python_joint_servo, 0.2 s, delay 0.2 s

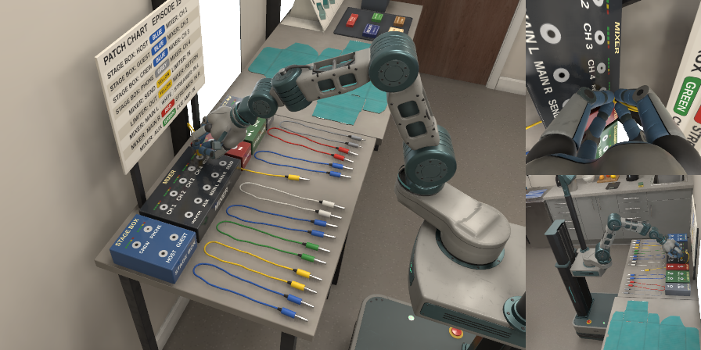R joints 29 -41 21 102 9 15 51, 762 -13 953, 67 -1 -74, 52 -70 48, 9, tips 0 -11 158, 15 0 159, 0 17 158, -11 0 159. Torso joints 530. Base. Camera 286 845 1758, 24 -69 -68, -94 -35 2
arm.servo_j([0.501, -0.708, 0.373, 1.776, 0.154, 0.268, 0.896])
arm.gripper.move(0.009)
arm.move_thumb(0.000, -0.011, 0.158)
arm.move_index(0.015, 0.000, 0.159)
arm.move_middle(0.000, 0.017, 0.158)
arm.move_ring(-0.011, 0.000, 0.159)
torso.move(0.530)
base.move(0.000, 0.000, 0.000)

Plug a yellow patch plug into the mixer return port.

arm.servo_j([0.500, -0.707, 0.375, 1.774, 0.153, 0.268, 0.896])
arm.gripper.move(0.000)
arm.move_thumb(0.000, -0.002, 0.155)
arm.move_index(0.004, 0.000, 0.153)
arm.move_middle(0.000, 0.005, 0.153)
arm.move_ring(0.002, 0.000, 0.153)
